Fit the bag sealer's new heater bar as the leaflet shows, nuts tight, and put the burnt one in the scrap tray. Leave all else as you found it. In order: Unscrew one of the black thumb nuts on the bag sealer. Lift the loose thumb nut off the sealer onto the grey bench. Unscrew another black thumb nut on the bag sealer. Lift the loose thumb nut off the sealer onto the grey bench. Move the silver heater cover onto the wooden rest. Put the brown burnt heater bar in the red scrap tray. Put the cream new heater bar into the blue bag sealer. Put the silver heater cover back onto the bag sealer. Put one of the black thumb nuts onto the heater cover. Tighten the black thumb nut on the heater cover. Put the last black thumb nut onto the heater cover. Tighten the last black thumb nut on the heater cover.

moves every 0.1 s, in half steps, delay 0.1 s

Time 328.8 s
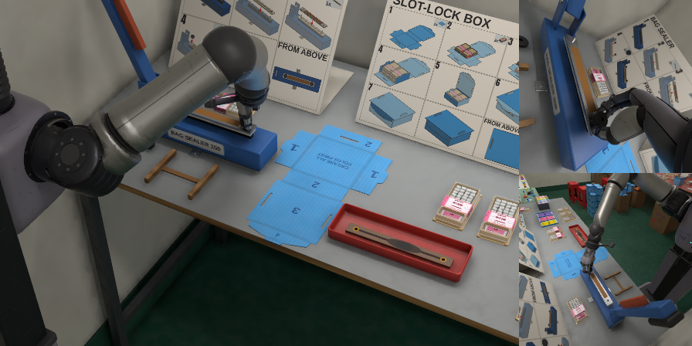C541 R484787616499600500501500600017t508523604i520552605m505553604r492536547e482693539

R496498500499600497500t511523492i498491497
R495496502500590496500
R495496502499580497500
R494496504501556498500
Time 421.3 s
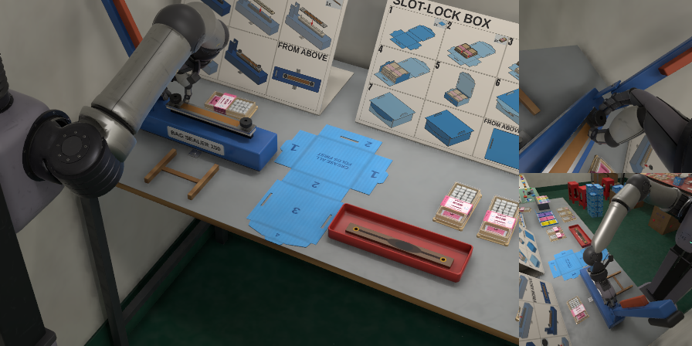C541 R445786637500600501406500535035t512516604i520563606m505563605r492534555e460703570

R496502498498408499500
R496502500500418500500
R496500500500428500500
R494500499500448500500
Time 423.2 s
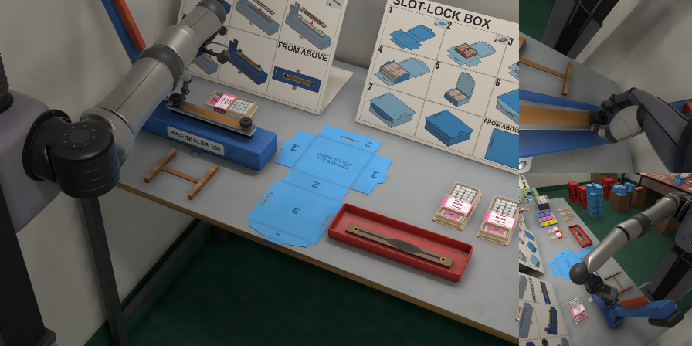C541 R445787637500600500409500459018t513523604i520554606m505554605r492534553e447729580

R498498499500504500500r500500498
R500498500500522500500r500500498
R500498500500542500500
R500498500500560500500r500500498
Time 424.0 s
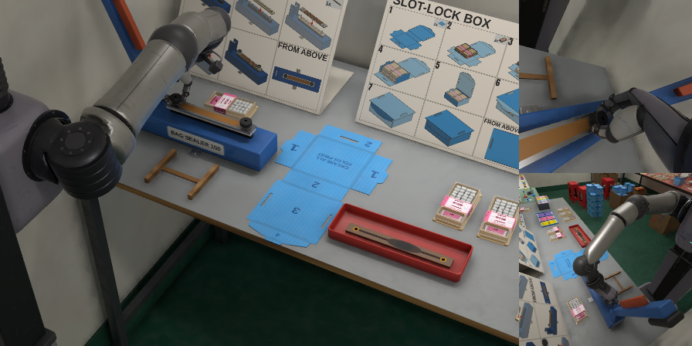C541 R445787637500600500400500497017t511524604i521553605m504554605r492534549e456713575

R498498499500596500500
R500498500500600500500t504523492r499501499
R500498500500602500500
R498498499500602500500
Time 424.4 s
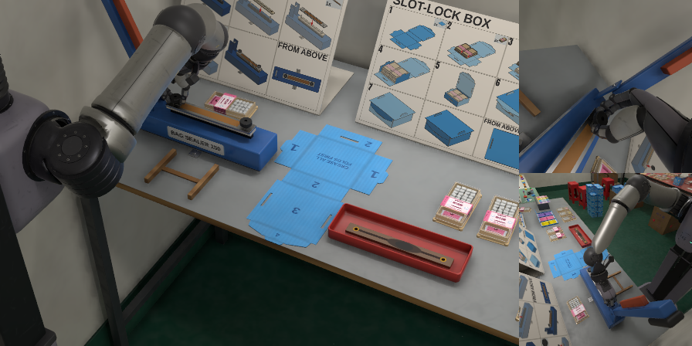C541 R445787637500600500413500549017t511523604i521553605m505554605r492535548e460700568

R498498499500602500500
R498498499501602498500
R500496500501602498500
R500496500501602498500t506523492
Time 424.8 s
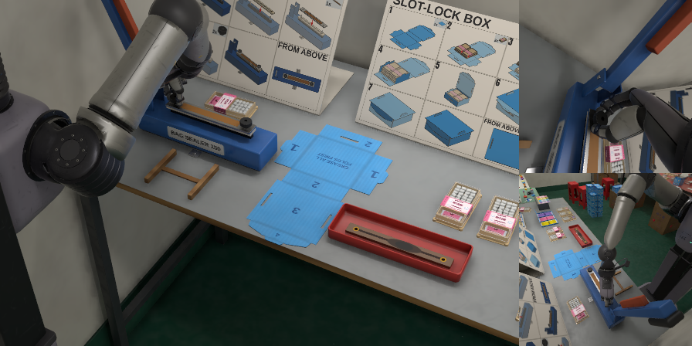C541 R445787637499600500455500589017t511523604i521553605m505554605r491536547e459692565

R498498499501600498500e440472513
R498498499501596498500
R498498499501590498500
R496498498500584500500e414488523
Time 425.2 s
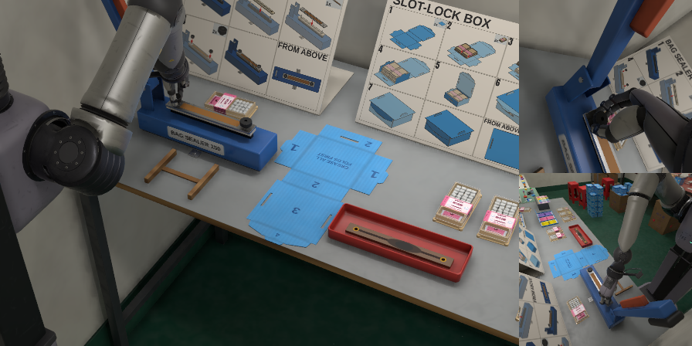C541 R445787637500600500511500599017t512523605i521553605m505554605r491536547e450687566

R496498498500578500500e442500519
R496498498500572500500
R496498498498562499500
R496498498498540499500
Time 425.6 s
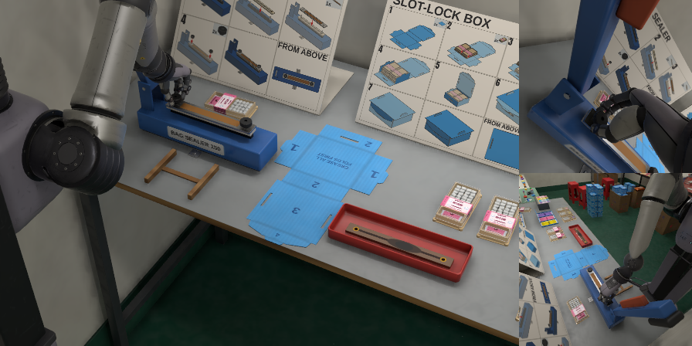C541 R445787637500600500555500583017t512523605i521553605m504553605r491536547e439686569

hold
R496498498500506500500
hold
hold
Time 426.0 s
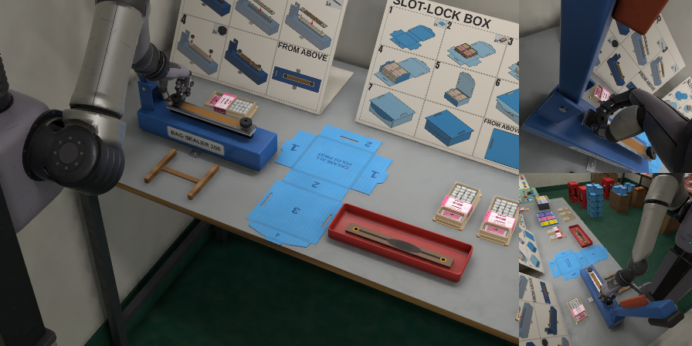C541 R445787637500600500569500572017t512523605i521553605m504554605r491536547e437687571

Rt503517495i497490497m500493497
Rt501505499i499497499m500498499
Rt500499500i500501500m500501500
Rt500498500i501502500m500502500
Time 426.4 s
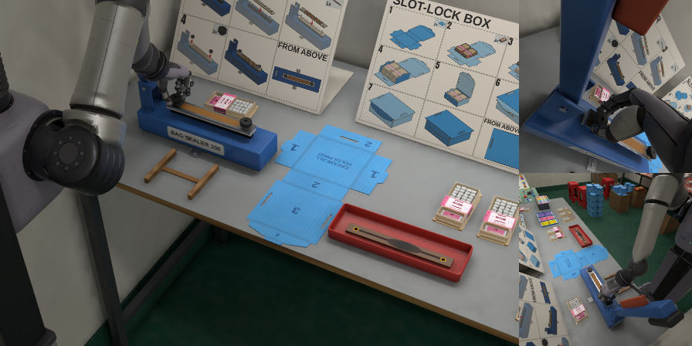C541 R445787637500600500569500572019t512523605i521554606m504555605r491536547e437687571

Rt501497500i500503500m500502500
Rt501496500i500504500m500503500
Rt501494500i499508500m500508500r500499504
Ri499506500m501507500r501498505
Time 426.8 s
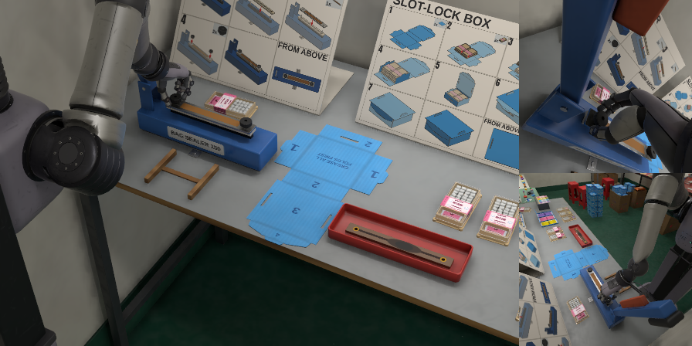C541 R445787637500600500569500572027t512519605i521558606m504558605r491536547e437687571

Rt500497500m501504500r501498506
Rt500499500m501500500r500499505
R500498500500496500500r500500503
R500498500501476498500
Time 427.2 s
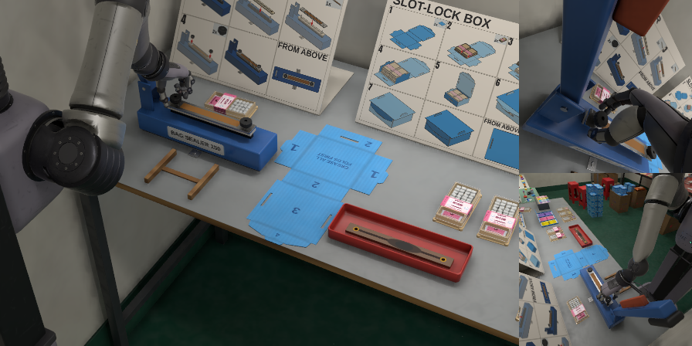C541 R445787637500600500569500572035t513515605i520563606m505564605r492533554e437687571

R500498500501454498500r500500501
R499500497500434500500
R499500497500422500500
R499498497499412502500
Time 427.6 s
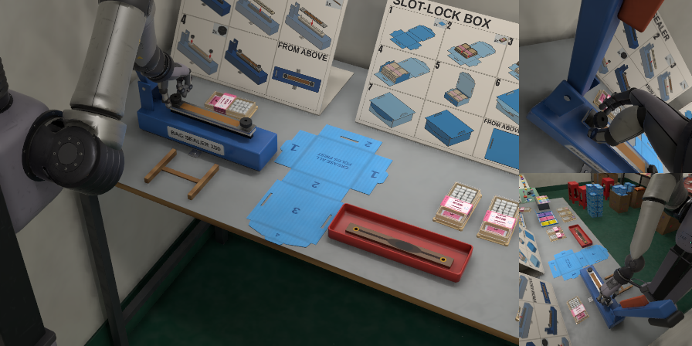C541 R445787637501600500548500588035t513515605i520563606m506563605r492534555e439686569

R501498498500404500500
R503496499500398500500
R503496499500392500500
R504496497500390500500
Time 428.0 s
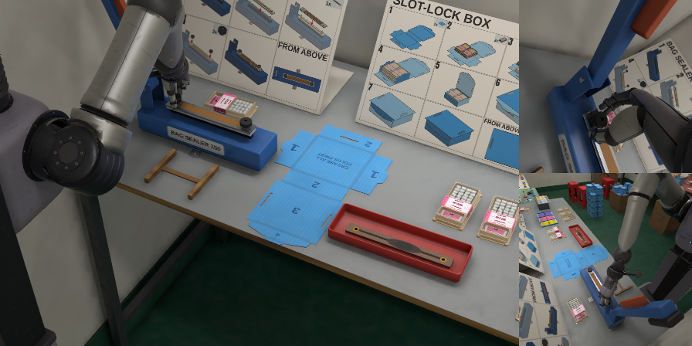C541 R445787637500600500495500600035t513515605i520563606m506563605r492534555e451687566

R502498496500388500500i500499500e539538503
R501498498500388500500
R498496499500386500500
R498496499499388502500
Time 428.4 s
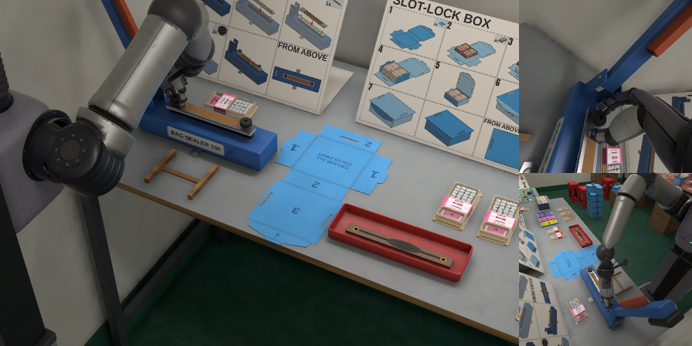C541 R445786637501600500436500577035t513515605i520563606m506563605r492534555e459693565

R499498497499390502500
R499500497499394502500
R496500498498398499500
R496500498498404499500
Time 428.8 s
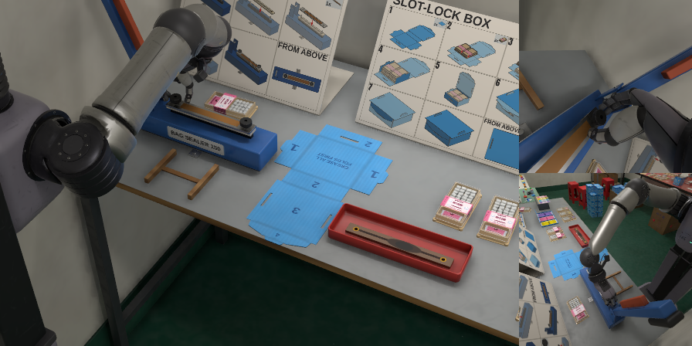C541 R446786637500600501403500524035t513515605i520562606m506563605r492534555e460704570

R496500500498412499500
R496500500500426500500
R496500500500440500500
R496500498500454500500
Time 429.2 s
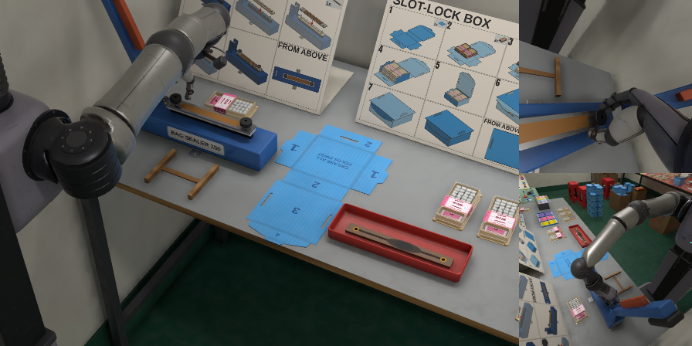C541 R445787637500600500403500475035t513515605i520562606m506563605r492534555e453719577

R496498498500470500500
R496498498
hold
hold
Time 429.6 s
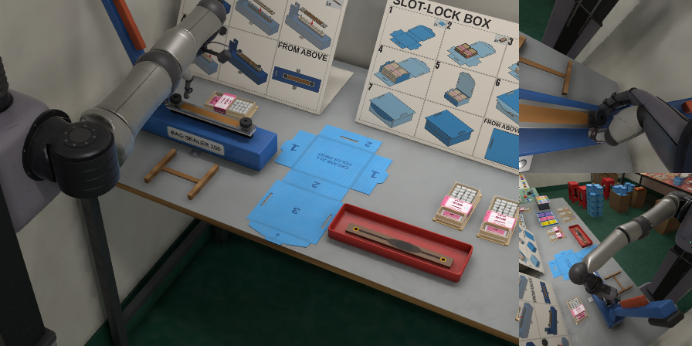C541 R445787637500600500409500459035t513515605i520562606m506563605r492534555e446732580

hold
Rt500502500i500497500m500498500
Rt500511500i500488500m500490500
Rt500504499i500497499m500498499
Rt500501500i500497500m500498500
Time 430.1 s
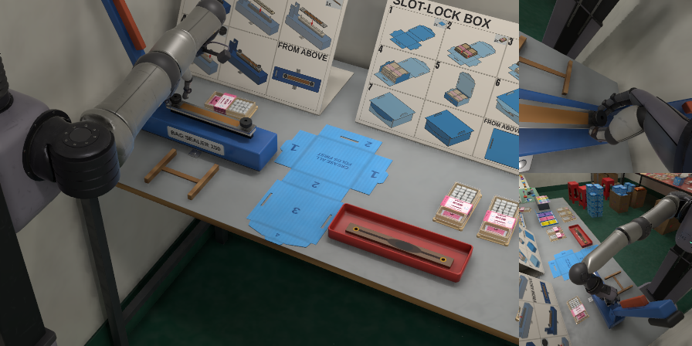C541 R445787637500600500409500459024t513520605i520557606m506558606r492534555e445733580

Rt500499500i500498499m500495500
Rt500499500i500499500m500496500
Rm500494500
Rt501507499i499495499m499497499
Rt501516496i499491498m499493497r500500498
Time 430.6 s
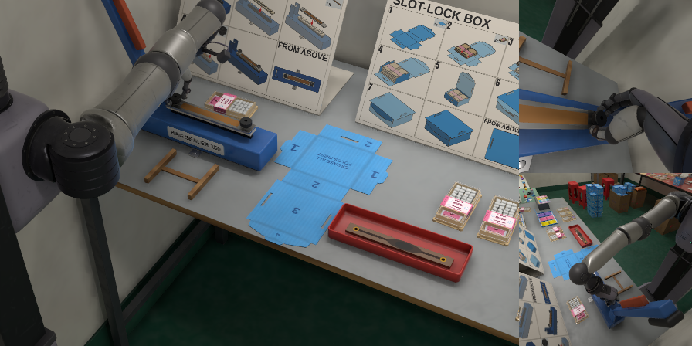C541 R445787637500600500409500459024t512520604i520557606m506556606r492534555e445733580

Rt502523493i498487496m499490495
Rt502517495i498490497m500491496r500500497
R499498497t502518494i498488496m500491496
Rr500500498
R500498500500510500500r500500498
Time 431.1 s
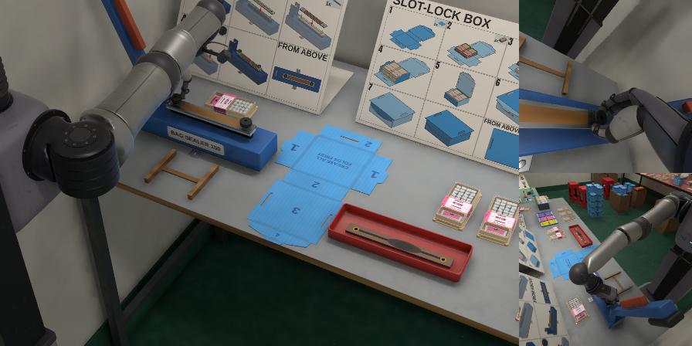C541 R445787637500600500409500459018t512524604i520555605m505554605r492534553e445732580

R501498498500526500500t503520493i498487496m500490496r500500498
R501498498500542500500r500500498
R499498497500556500500i498486496r500500498
R499498497500568500500t504520493r500501498
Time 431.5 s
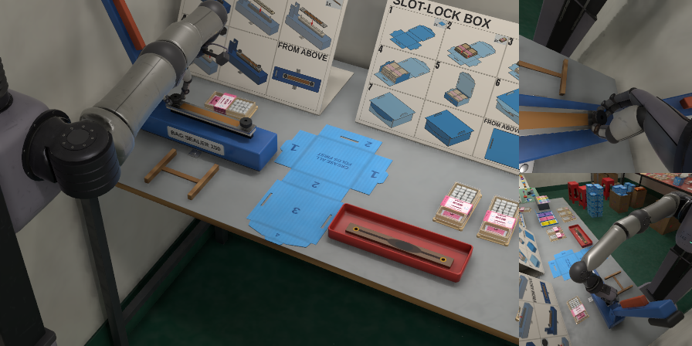C541 R445787637500600500405500469018t511524604i520555605m505554605r492534550e450724579

R499498497500578500500e542410464
R499498497500586500500
R499498497500592500500t505520493r500501499
R498498499500596500500
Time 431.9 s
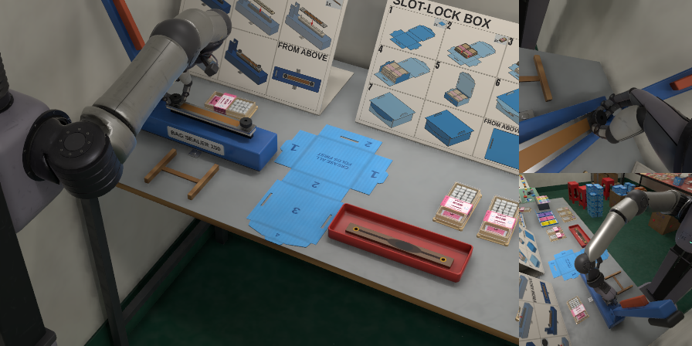C541 R445787637500600500400500510017t511524604i521554606m505554605r492535548e457710574

R497500496500598500500
R497500496500600500500
R495500496500602500500
R495500497500604500500
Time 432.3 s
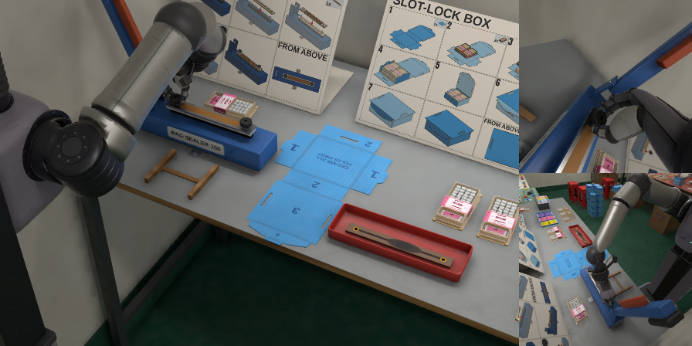C541 R445787637500600500421500561018t512523604i521554606m505553605r492535548e461698567

R495498497501604498500
R495498497501602498500
R495500497500600500500t506522493m500491497r500501499
R495500497500598500500e439472515
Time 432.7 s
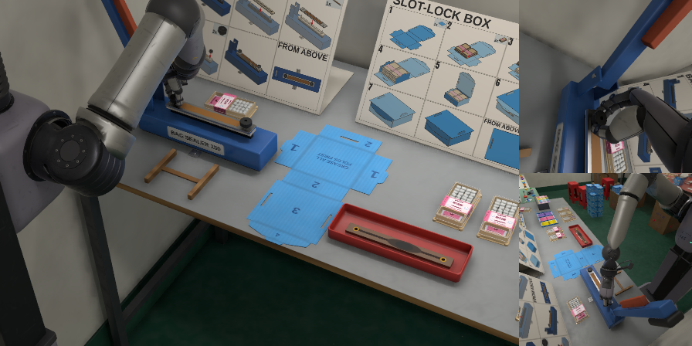C541 R445787637500600500469500595018t511523604i521554606m505553605r492535548e458690564

R494500499500596500500e425478522
R494500499498592499500
R494498499500586500500e413490525
R495498502500580500500e444502520
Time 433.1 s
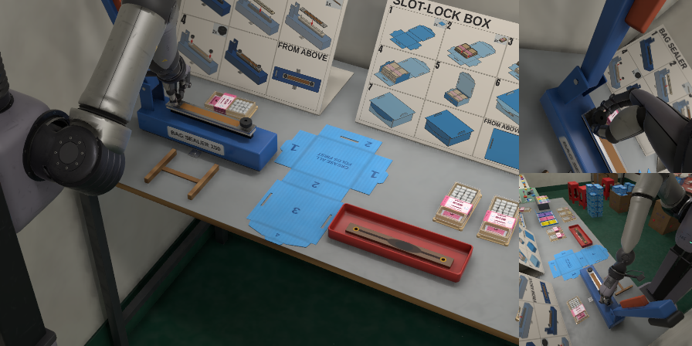C541 R445787637500600500524500597018t511524604i521554606m506554605r491536547e447686567

R493498501501572498500
R493500501500562500500
R493500501498540499500t506522492i497487495m499491496
hold
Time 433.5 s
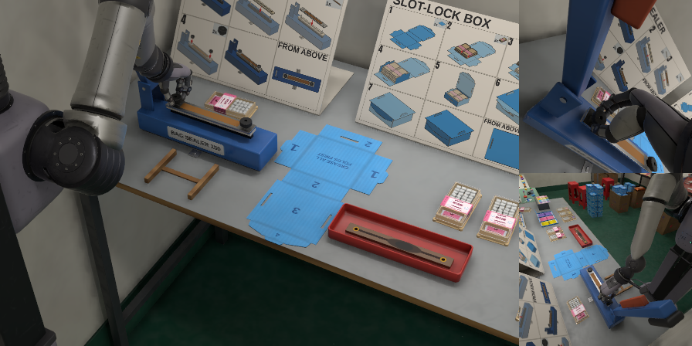C541 R445787637500600500563500578018t512524604i521554606m506554605r492536547e439686570

hold
hold
hold
Rt503515495i498490497m500494498
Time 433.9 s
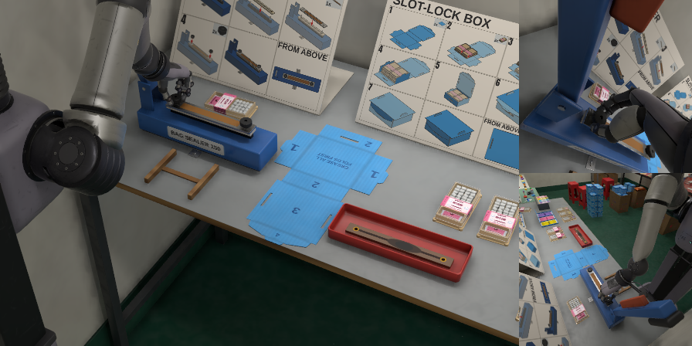C541 R445787636500600499569500572018t513524604i520555606m505553605r492536547e438687570

Rt501504499i499497499m500498499
Rt500499500i500501500m500501500
Rt500498500i500502500m500502500
Rt500497500i500503500m500503500
Rt500496500i500504500m500504500
Rt500494500i500506500m500507499r500499504
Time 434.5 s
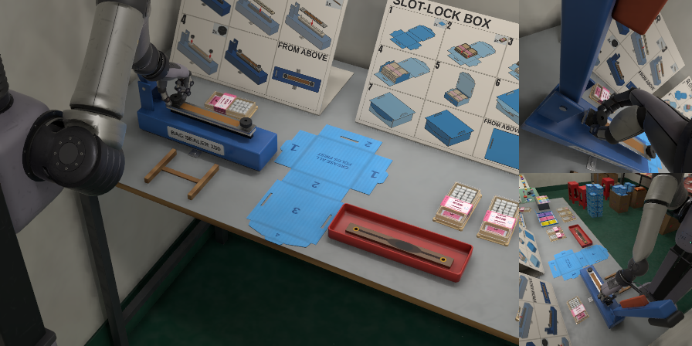C541 R445787637500600499569500572024t513521604i520558606m505557606r492536547e438687571

hold
Rt500497500i500502500r500499504
Rt500499500m500501500r500499504
R500498500500496500500r500499504
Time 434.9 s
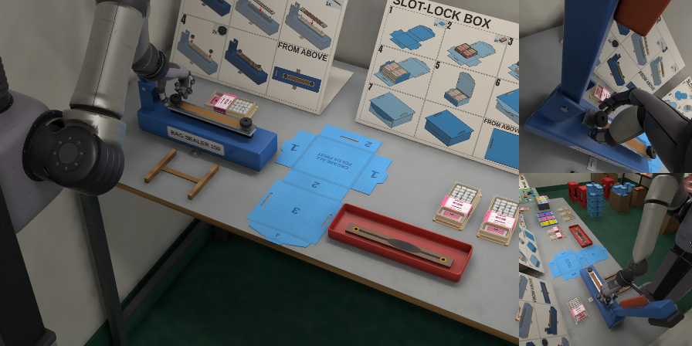C541 R444787637500600499569500572035t513516604i520563606m505563605r492535551e438687571

R500498500502476501500r500499504
R500498500502454501500
R500498500500434500500
R499498497500420500500
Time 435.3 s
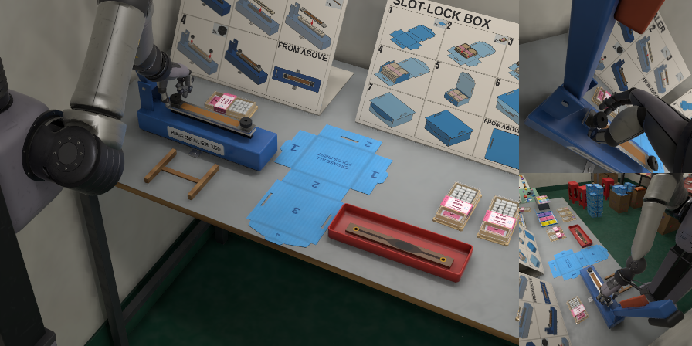C541 R445787637500600500557500582035t513516604i520563606m505563605r492534555e439686570

R499498497500412500500
R499500497500404500500
R501498498500398500500
R501498498500394500500
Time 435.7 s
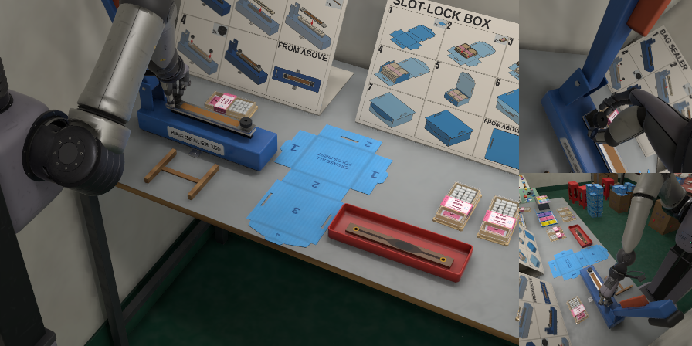C541 R444787637500600500510500600035t513515604i520563606m505563605r492534555e448686567

R502496496500390500500
R502498496500388500500e537536502
R502498496500386500500
R501498498500386500500
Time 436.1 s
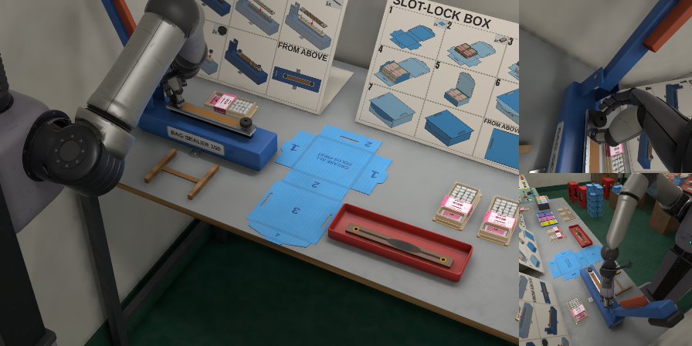C541 R445787637500600500449500586035t513516604i520563606m505563605r492534555e458691564

R499498497500388500500
R499498497500390500500
R498498499499394502500
R498498499497398501500
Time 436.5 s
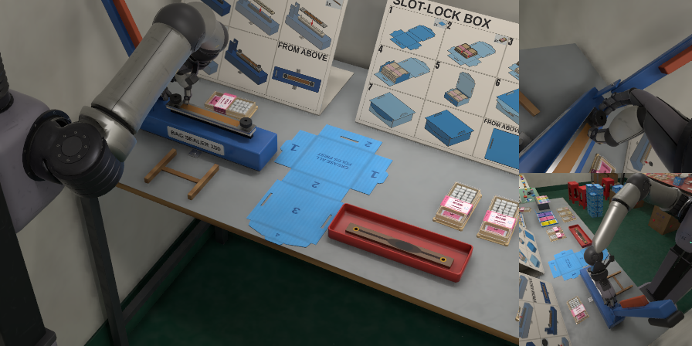C541 R445787637500600501405500531035t513516604i520563606m505563605r492534555e459704570

R496500498498404499500
R495500497498412499500
R494500499500422500500
R496500500500432500500
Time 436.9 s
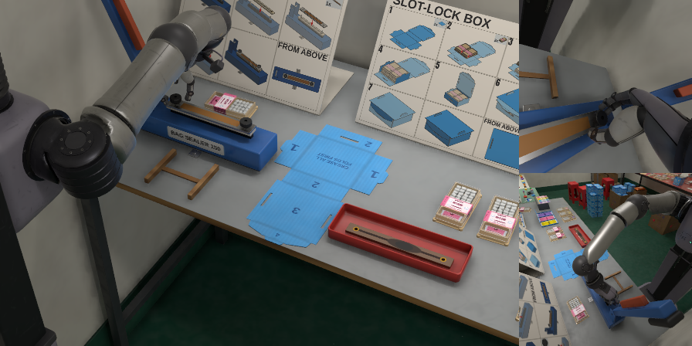C541 R445787637500600500401500484035t513516604i520563606m505563605r492534555e455715576

R496500498500454500500
hold
R496496498500492500500
hold
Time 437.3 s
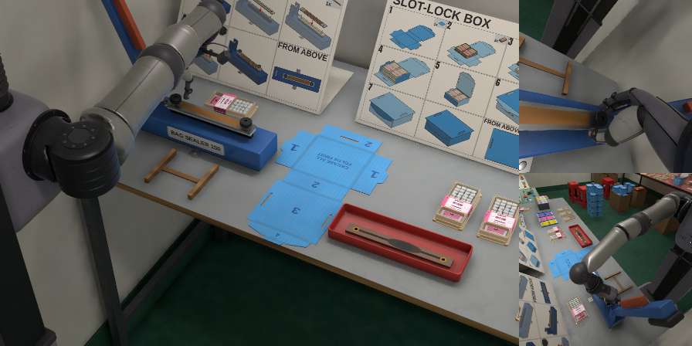C541 R445787637500600500409500459035t513516604i520563606m505563605r492534555e447728580

R498498499
hold
hold
Rt500507500i500491499m500493500
Rt500512500i500488499m500489500
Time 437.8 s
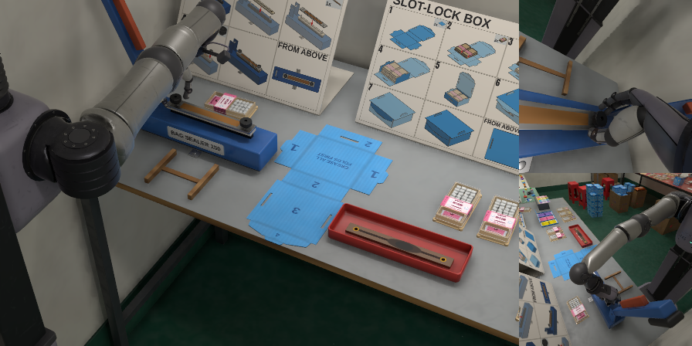C541 R445787637500600500409500459035t513516604i520563606m505563605r492534555e447729580

Ri499494500m500489500
Rt500501500i499498500m500495500
Rt500503499i499498499m500499499
Rt501512496i499493498m500496497r500500498
